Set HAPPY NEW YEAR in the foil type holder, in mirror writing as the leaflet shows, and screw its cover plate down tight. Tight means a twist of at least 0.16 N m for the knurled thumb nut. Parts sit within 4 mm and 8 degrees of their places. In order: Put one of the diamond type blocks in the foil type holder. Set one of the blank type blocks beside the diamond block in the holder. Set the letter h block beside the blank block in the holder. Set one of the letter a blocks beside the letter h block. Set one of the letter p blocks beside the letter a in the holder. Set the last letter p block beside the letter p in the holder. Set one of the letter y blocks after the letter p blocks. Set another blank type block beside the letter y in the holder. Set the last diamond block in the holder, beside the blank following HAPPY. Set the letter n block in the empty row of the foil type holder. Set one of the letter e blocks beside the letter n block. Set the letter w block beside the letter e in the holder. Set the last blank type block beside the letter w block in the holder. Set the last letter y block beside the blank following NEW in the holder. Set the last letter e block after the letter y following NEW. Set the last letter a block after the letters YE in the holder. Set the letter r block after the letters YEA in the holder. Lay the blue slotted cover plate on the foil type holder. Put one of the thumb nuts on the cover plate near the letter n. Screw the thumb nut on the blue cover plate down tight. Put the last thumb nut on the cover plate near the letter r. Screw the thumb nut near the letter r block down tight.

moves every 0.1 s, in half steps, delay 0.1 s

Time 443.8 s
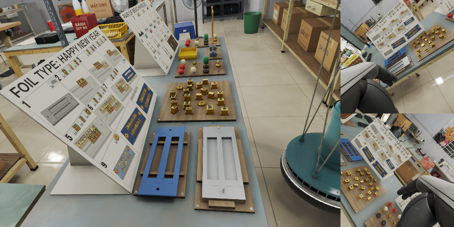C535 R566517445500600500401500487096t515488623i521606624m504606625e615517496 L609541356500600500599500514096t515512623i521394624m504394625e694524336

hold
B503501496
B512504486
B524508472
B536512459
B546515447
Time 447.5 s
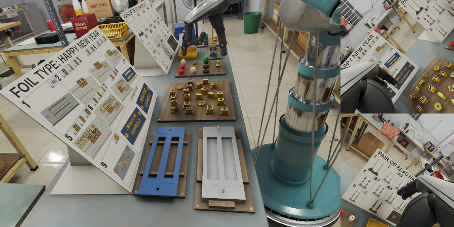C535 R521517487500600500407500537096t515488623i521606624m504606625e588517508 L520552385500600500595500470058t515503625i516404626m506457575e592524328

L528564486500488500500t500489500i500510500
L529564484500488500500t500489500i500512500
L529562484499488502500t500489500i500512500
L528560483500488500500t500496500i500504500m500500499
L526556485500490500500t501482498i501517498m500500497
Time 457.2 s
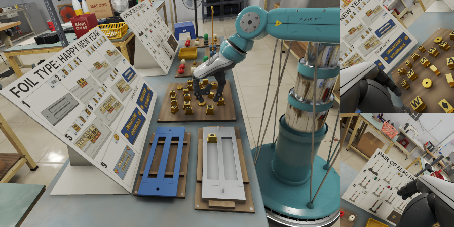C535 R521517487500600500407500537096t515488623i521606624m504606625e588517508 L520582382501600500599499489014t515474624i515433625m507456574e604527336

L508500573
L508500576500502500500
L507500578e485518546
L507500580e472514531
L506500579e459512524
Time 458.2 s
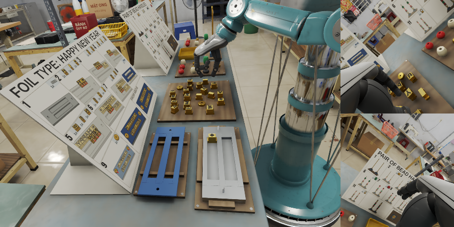C535 R521517487500600500407500537096t515488623i521606624m504606625e588517508 L524582422500600500599500488014t515474624i515433625m507456574e591536358

L503516540e465502514
L501526526e469500504
L498528509e481498498
L497522500
L500514500
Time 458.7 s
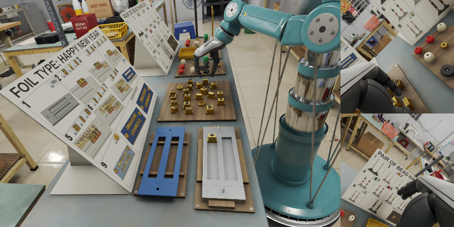C535 R521517487500600500407500537096t515488623i521606624m504606625e588517508 L525587430500600499599500487014t515474624i515433625m507456574e582537361

hold
hold
hold
L497504500
L497508500
L494512501
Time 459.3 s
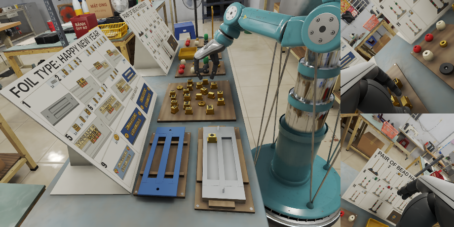C535 R521517487500600500407500537096t515488623i521606624m504606625e588517508 L524588430500600500599500487014t515474624i515433625m507456574e582537361

L494514501
L496514499
L498510499
hold
hold
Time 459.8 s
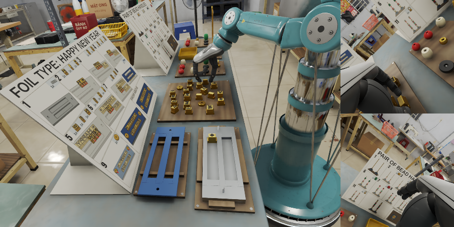C535 R521517487500600500407500537096t515488623i521606624m504606625e588517508 L523592430500600500599500487014t515474624i515433625m507456574e582537362

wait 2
L503500500t500498500i500501500
Lt500495500i500503500
hold
Lt500496500i500503500
Lt500496500i500503500
Li500504500
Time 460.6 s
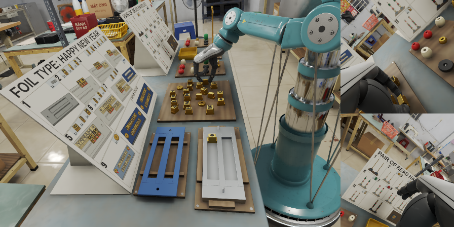C535 R521517487500600500407500537096t515488623i521606624m504606625e588517508 L524592430500600500599500487008t515469624i515436625m507456574e582537362

Lt500501500i500502500
Lt500497499i500503499m500500499
Lt501494498i501505498m500500497
hold
Lt500493499i501505499m500500497
Lm500500497
L497494500m500500497
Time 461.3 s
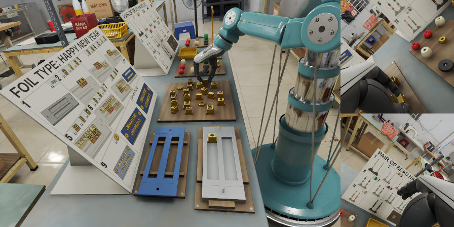C535 R521517487500600500407500537096t515488623i521606624m504606625e588517508 L524592430500600500599500487005t515467624i516438625m507456570e582537362

L497490500m500500497
L498486499
L500486500t501495498m500500497
L500490500
hold
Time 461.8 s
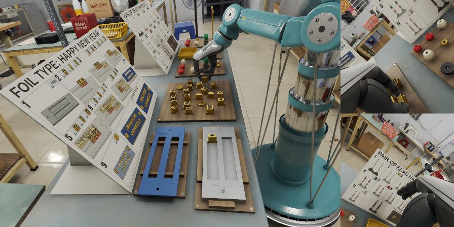C535 R521517487500600500407500537096t515488623i521606624m504606625e588517508 L523589430500600500599500487005t515467624i516438625m507456566e582537361

hold
hold
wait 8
L500490500
L498478499
L500472493
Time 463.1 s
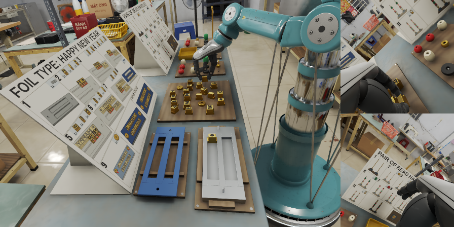C535 R521517487500600500407500537096t515488623i521606624m504606625e588517508 L523588430500600500599500487005t515467624i516438625m507456565e582537361

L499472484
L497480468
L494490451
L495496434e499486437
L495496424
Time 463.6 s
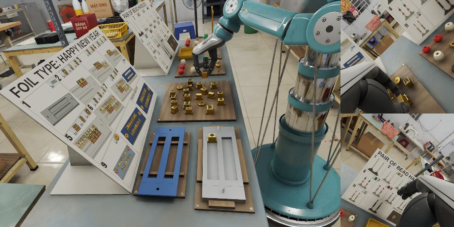C535 R521517487500600500407500537096t515488623i521606624m504606625e588517508 L523582423500600500599500487005t516467624i516438625m507456565e582536355

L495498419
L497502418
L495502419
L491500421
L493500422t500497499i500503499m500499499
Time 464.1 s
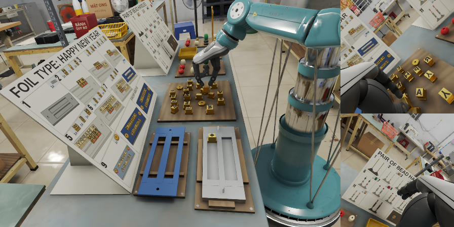C535 R521517487500600500407500537096t515488623i521606624m504606625e588517508 L521582400500600500599500487000t516463623i516442624m507456565e584527333

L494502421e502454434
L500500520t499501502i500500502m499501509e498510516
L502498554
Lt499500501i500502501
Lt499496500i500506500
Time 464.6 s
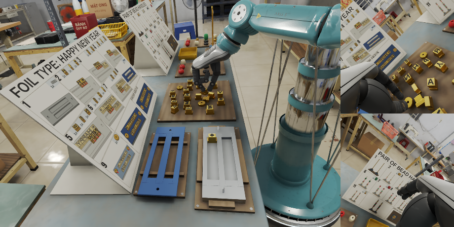C535 R521517487500600500407500537096t515488623i521606624m504606625e588517508 L521582396500600500599500487000t515463624i516443626m506457573e584526331

Lt500495500
L502500501500502500500t500505500i499496499
L504502505500510500500t500512500i499488499
L505502506502518501500t500512500i499487499
L508502506500522500500i499491500
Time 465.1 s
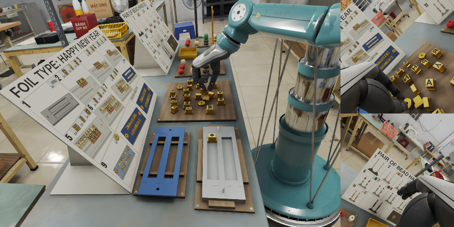C535 R521517487500600500407500537096t515488623i521606624m504606625e588517508 L521582397500600500598500483005t515467624i516440625m506457574e583525330

L508502509500526500500
L506504512500530500500
L506506512501532498500
L508506513501534498500
L508508513500534500500
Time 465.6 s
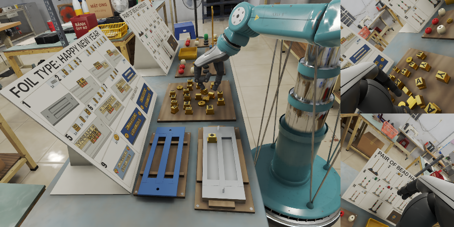C535 R521517487500600500407500537096t515488623i521606624m504606625e588517508 L523583399500600500591500458012t515472624i515434625m506457574e578521325

L508510513500534500500
L509512512501532498500
L508512509501530498500
L507510508500526500500
L502510504502524501500
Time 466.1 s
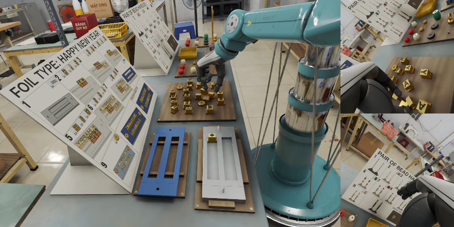C535 R521517487500600500407500537096t515488623i521606624m504606625e588517508 L525586402500600500574499433012t515472624i515434625m506457574e571517322

L500508503502518501500
L498504499500510500500
hold
L500500500
hold
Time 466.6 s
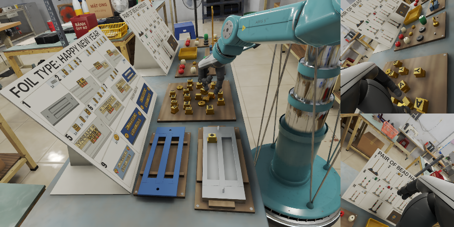C535 R521517487500600500407500537096t515488623i521606624m504606625e588517508 L525587403500600500566500425012t515472624i515434625m506457574e568515321

L502502501
L502506501
L500510500
L500512500
L498512499
L498510499
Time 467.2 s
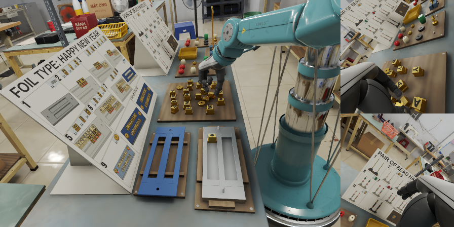C535 R521517487500600500407500537096t515488623i521606624m504606625e588517508 L525589403500600500566500425012t515472624i515434625m506457574e568516322

L498510499
L500508500
hold
hold
hold
L500500500500494500500t500497500i500501500
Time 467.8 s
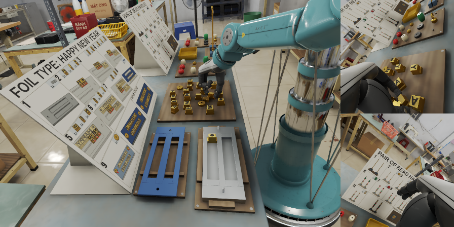C535 R521517487500600500407500537096t515488623i521606624m504606625e588517508 L525591403500600500566500425012t515472624i515434625m506457574e569517323

L500500500500484500500t501493499i501505499m500500498
L500500503500478500500t500498500i500501500m501500500
L500502503500476500500t500501500m500500501
L500502503500480500500t500503500
L500502503
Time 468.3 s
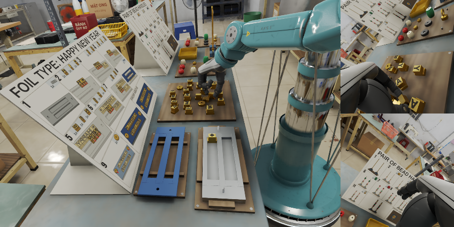C535 R521517487500600500407500537096t515488623i521606624m504606625e588517508 L525591403500600500577500437009t515470624i515436625m506457574e575521326

L499502502
hold
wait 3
Lt500498500i500502500
Lt500495500i500504500
L501498498i500504500
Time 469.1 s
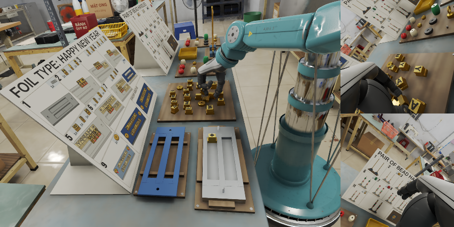C535 R521517487500600500407500537096t515488623i521606624m504606625e588517508 L525592403500600500579500439008t515470624i516437625m506457574e576521326

Lt500496500i500505500
L500500500t500499499i500502499
Lt501495498i501506498m500500497
hold
Lt501494499m500500497
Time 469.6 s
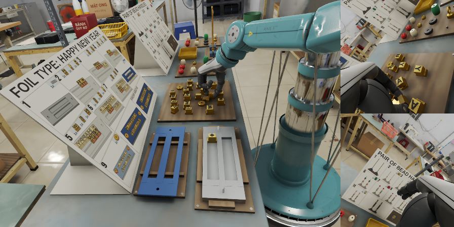C535 R521517487500600500407500537096t515488623i521606624m504606625e588517508 L525591403500600500579500439006t515468624i516439625m506457573e576521326

Lt500494499m500500497
Lm500500497
Lm500500497
hold
Li501506498m500500497
hold
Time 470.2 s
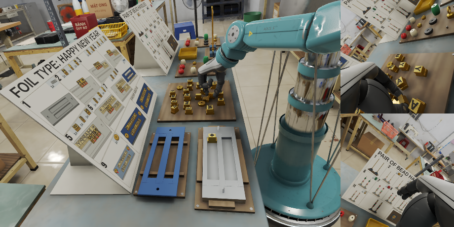C535 R521517487500600500407500537096t515488623i521606624m504606625e588517508 L525591403500600500579500439006t515468624i516439625m506456568e576521326

L500498500
L502496501m500499498
L502496501
L502494501
L500492500
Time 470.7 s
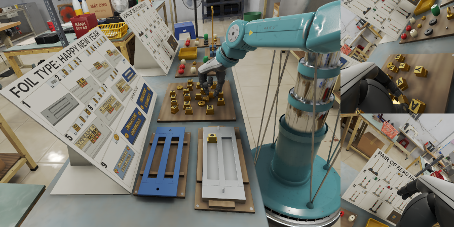C535 R521517487500600500407500537096t515488623i521606624m504606625e588517508 L525591404500600500579500439006t515468624i516439625m506455565e576521326

L500490500
L500490500
L500490500
L500490500
L498490499
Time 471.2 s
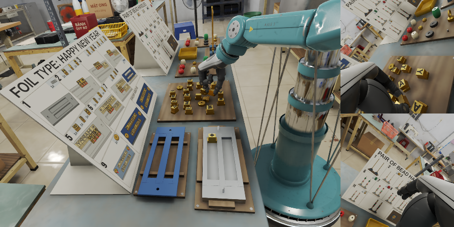C535 R521517487500600500407500537096t515488623i521606624m504606625e588517508 L526588404500600500579500439006t515468624i516439625m506455565e575521325

L498490499e490494493
L500490500
L500492500
L500492500
hold
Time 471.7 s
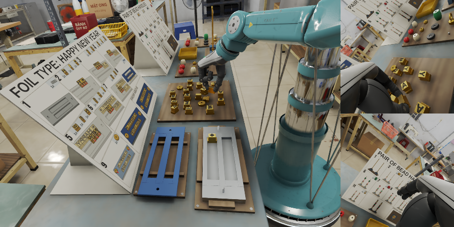C535 R521517487500600500407500537096t515488623i521606624m504606625e588517508 L525586404500600500579500439006t515468624i516439625m506455565e574520324

L500498500
hold
hold
L500500497t501494498i500505499
hold
L499500494500498500500
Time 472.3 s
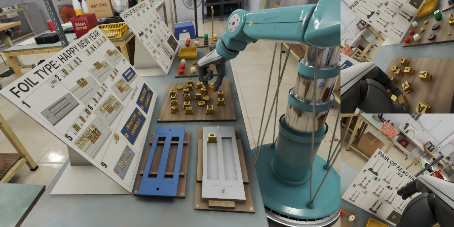C535 R521517487500600500407500537096t515488623i521606624m504606625e588517508 L525585403500600500579500439006t515468624i516439625m506455565e574519324

L499500494
L500500493500496500500
L499498492500496500500
L498498489500496500500
L497498488500496500500
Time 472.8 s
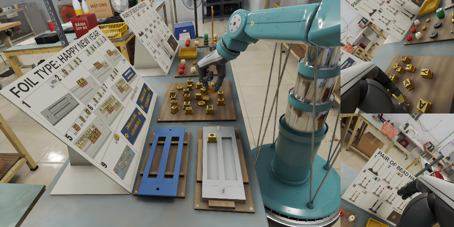C535 R521517487500600500407500537096t515488623i521606624m504606625e588517508 L525585401500600500581500441006t515467624i515438625m506455565e575519323

L500500487500494500500
L501500486500494500500
L499500484500496500500
L496498485500496500500
L498500486500494500500
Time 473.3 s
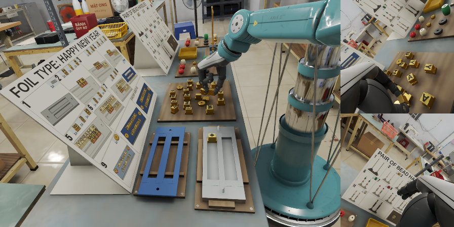C535 R521517487500600500407500537096t515488623i521606624m504606625e588517508 L525585398500600500583500444006t515467624i515438625m506455565e576517321

L499500484500494500500
L499498484500496500500
L498498486500496500500
L500498487500494500500
L501498486500494500500
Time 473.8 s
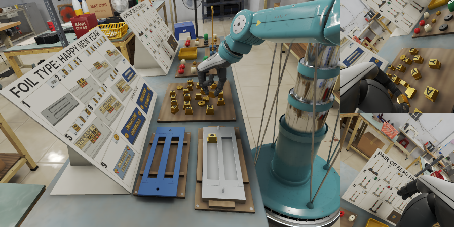C535 R521517487500600500407500537096t515488623i521606624m504606625e588517508 L524585393500600500586500449006t515467624i515438625m506455565e578516319

L501498486500496500500
L500500487500496500500
L498500489500496500500
L497500490500496500500
L499498492500496500500
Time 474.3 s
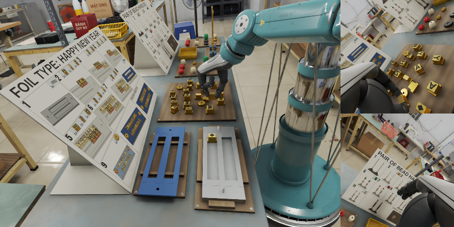C535 R521517487500600500407500537096t515488623i521606624m504606625e588517508 L524584390500600501588500452006t515467624i515438625m506455565e579514317

L500498493
L499500494
L500500497499498502500
hold
L500500500500500500500
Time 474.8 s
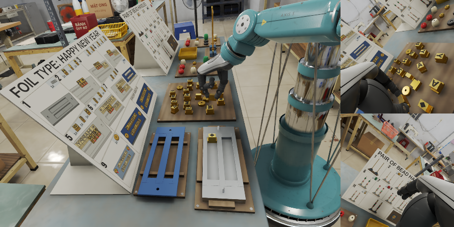C535 R521517487500600500407500537096t515488623i521606624m504606625e588517508 L524584389500600500589500454006t515467624i515438625m506455565e580514316

hold
hold
L501500498
L501500496
L500500493500498500500
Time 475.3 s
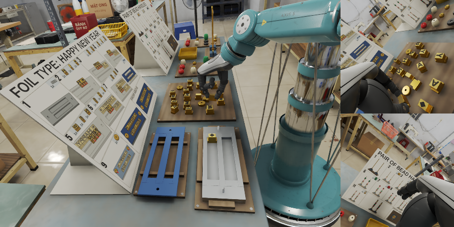C535 R521517487500600500407500537096t515488623i521606624m504606625e588517508 L524584388500600500589500454006t515467624i515438625m506455565e580514316

L499500492
L497500490500498500500
L497500490500496500500
L498500486500496500500
L498498483500496500500
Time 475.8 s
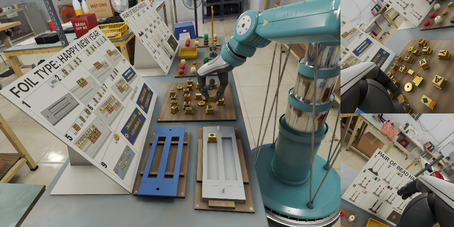C535 R521517487500600500407500537096t515488623i521606624m504606625e588517508 L524584386500600500590500456006t515467624i515438625m506455565e580512315

L497498480500496500500
L497500480500496500500
L497502480500496500500
L496502482500494500500t500496499i501507498
L497502480
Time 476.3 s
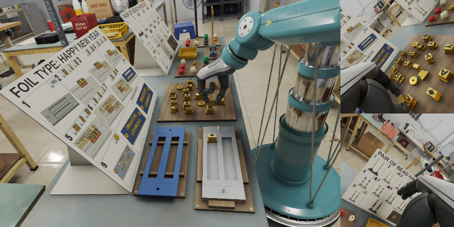C535 R521517487500600500407500537096t515488623i521606624m504606625e588517508 L523584380500600500592500460006t515467624i515438625m506455565e581510313

L497500480500496500500
L497498480500496500500
L498500483500496500500
L498500483500496500500
L497500480498496499500
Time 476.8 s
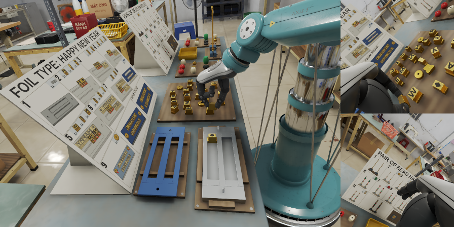C535 R521517487500600500407500537096t515488623i521606624m504606625e588517508 L522584376500600501593500463006t515468624i515439625m506455565e582507311

L497500480498496499500
L497502480500494500500
L496502482
L496502482500496500500e498488493
L497500480500496500500
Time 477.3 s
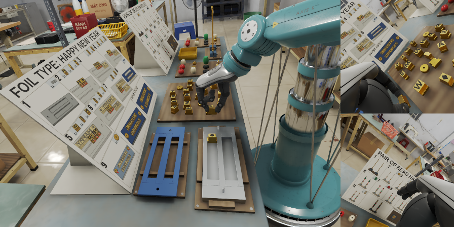C535 R521517487500600500407500537096t515488623i521606624m504606625e588517508 L521585371500600500594500467006t515468624i515439625m506455565e583506309

L499500482500496500500
L499500482500496500500
L497498480499494502500
L498498479
L500498480500496500500
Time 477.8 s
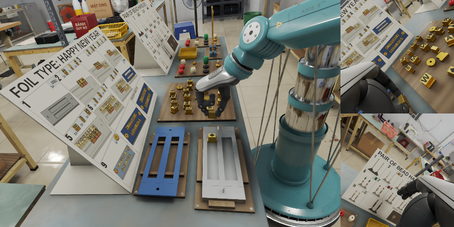C535 R521517487500600500407500537096t515488623i521606624m504606625e588517508 L521585366500600500596500471006t515468624i515439625m506455565e584503308

L497498480500496500500
L496498482500496500500
L496500482500496500500
L499500482500494500500
L499500482
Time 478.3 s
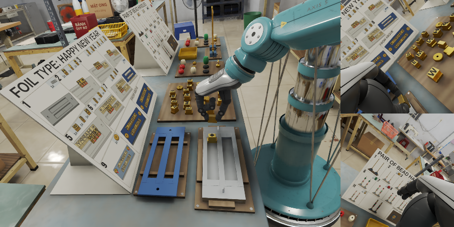C535 R521517487500600500407500537096t515488623i521606624m504606625e588517508 L520584360500600500597500475006t515468624i515439625m506455565e585500306

L499500482500496500500
L497500480500496500500
L496500479500496500500
L496502479498496499500
L497502480498494499500
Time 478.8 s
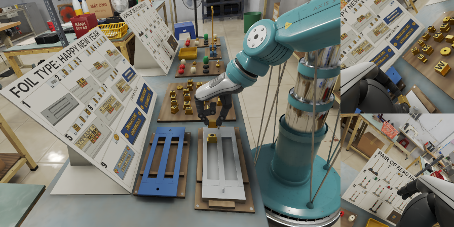C535 R521517487500600500407500537096t515488623i521606624m504606625e588517508 L519584355500600500598500478006t515468624i515439625m506455565e585498304

L499500482
L498500483500496500500
L496500485502496501500
L496500485500496500500
L499500482500496500500
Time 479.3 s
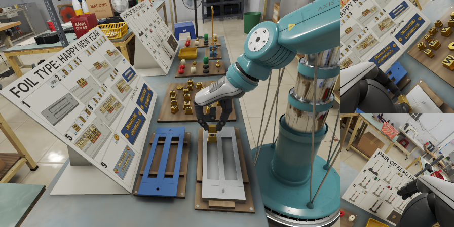C535 R521517487500600500407500537096t515488623i521606624m504606625e588517508 L519585351500600500598500482006t515468624i515439625m506455565e586496304

L499500482500494500500
L499500484
L497500488500496500500
L496498489
L499500492
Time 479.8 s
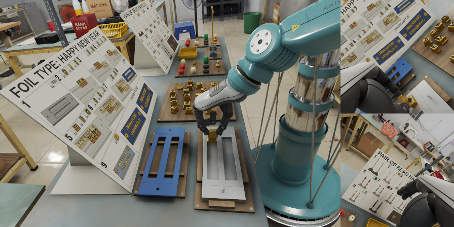C535 R521517487500600500407500537096t515488623i521606624m504606625e588517508 L518584347500600501599500486006t515468624i515439625m506455565e587495303

L500500493
L500500493500498500500e495494496
hold
hold
hold
